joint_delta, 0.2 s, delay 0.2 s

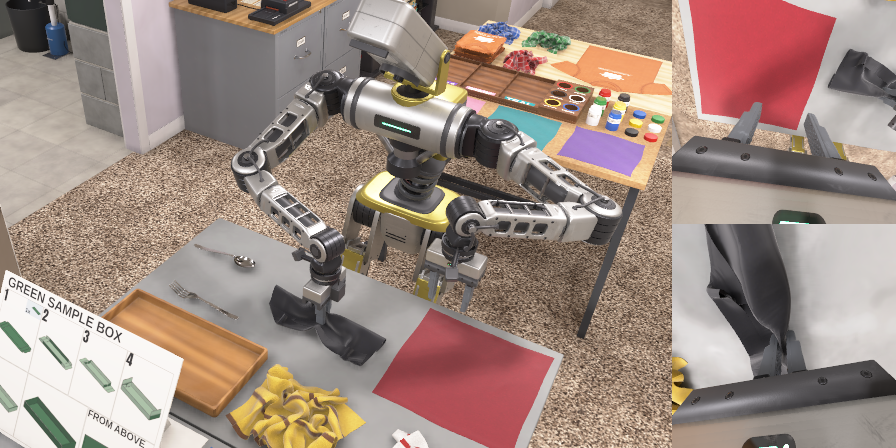R joints 70 11 -90 83 -109 84 -17, 429 7 838, 0 0 -100, -100 1 0, 9. L joints 80 65 -74 116 90 -98 50, 391 277 1001, 0 0 -100, 0 -100 0, 60. Torso joints 432. Base. Camera 1433 566 1952, -71 -38 -59, -50 86 5

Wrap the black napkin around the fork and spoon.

R517503511510515518502499 B500500500
